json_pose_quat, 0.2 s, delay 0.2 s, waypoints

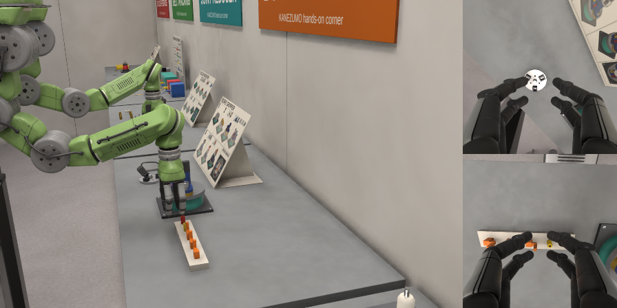R 439 -241 106, 0 -1 -100, -6 100 -1, 23, tips 18 -19 147, 18 20 147, -18 19 146, -18 -19 146. L 456 324 169, 0 -1 -100, 81 -58 0, 39, tips 18 28 147, 18 -27 146, -18 -28 146, -18 28 147. Base. Camera 304 -1471 645, 23 93 -30, 97 -25 -3
{"right": {"position": [0.439, -0.241, 0.106], "rotation": [0.002, 0.031, -0.999, 0.006], "gripper": 0.023, "thumb": [0.018, -0.019, 0.147], "index": [0.018, 0.020, 0.147], "middle": [-0.018, 0.019, 0.146], "ring": [-0.018, -0.019, 0.146]}, "left": {"position": [0.456, 0.324, 0.169], "rotation": [0.003, 0.889, 0.458, -0.001], "gripper": 0.039, "thumb": [0.018, 0.028, 0.147], "index": [0.018, -0.027, 0.146], "middle": [-0.018, -0.028, 0.146], "ring": [-0.018, 0.028, 0.147]}, "base": [0.000, 0.000, 0.000]}

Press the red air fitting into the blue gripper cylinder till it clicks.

{"right": {"position": [0.453, -0.167, 0.081], "rotation": [-0.001, -0.033, -0.999, 0.002], "gripper": 0.022, "index": [0.018, 0.020, 0.146]}, "left": {"position": [0.451, 0.335, 0.159], "rotation": [-0.001, 0.889, 0.458, -0.001], "gripper": 0.040, "thumb": [0.018, 0.028, 0.146], "index": [0.018, -0.028, 0.146], "ring": [-0.018, 0.028, 0.146]}, "base": [0.000, 0.000, -0.001]}
